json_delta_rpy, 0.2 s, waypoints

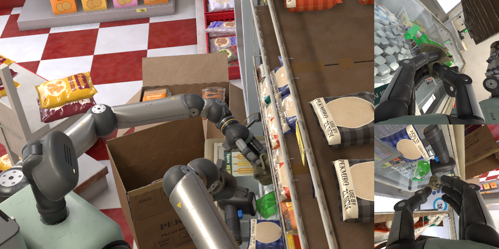R 416 -221 1007, 57 23 -79, -38 93 0, 19, tips 0 -19 145, 23 17 147, 0 18 147, -23 17 147. L 642 -130 891, -26 -94 -24, -67 0 74, 1, tips 0 1 140, 23 -5 145, 0 -18 150, -23 -14 147. Camera -379 -1018 2109, 52 60 -61, 69 -71 -11

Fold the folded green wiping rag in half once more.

{"right": {"position": {"x": 0.0, "y": -0.1, "z": 0.0}, "rotation": {"roll": -0.1, "pitch": 0.0, "yaw": 0.0}, "thumb": {"thumb_x": 0.0, "thumb_y": -1.0, "thumb_z": 0.2}, "index": {"index_x": 0.0, "index_y": 0.1, "index_z": 0.0}, "middle": {"middle_x": 0.0, "middle_y": 0.0, "middle_z": 0.1}, "ring": {"ring_x": 0.0, "ring_y": 0.1, "ring_z": 0.0}}, "left": {"position": {"x": 4.5, "y": 7.7, "z": -4.0}, "rotation": {"roll": 0.5, "pitch": -0.2, "yaw": 0.5}, "grip": 0.00, "thumb": {"thumb_x": 0.0, "thumb_y": -6.2, "thumb_z": -3.7}, "index": {"index_x": 0.0, "index_y": 1.4, "index_z": -0.8}, "middle": {"middle_x": 0.0, "middle_y": 8.5, "middle_z": -2.3}, "ring": {"ring_x": 0.0, "ring_y": 0.9, "ring_z": -0.3}}}
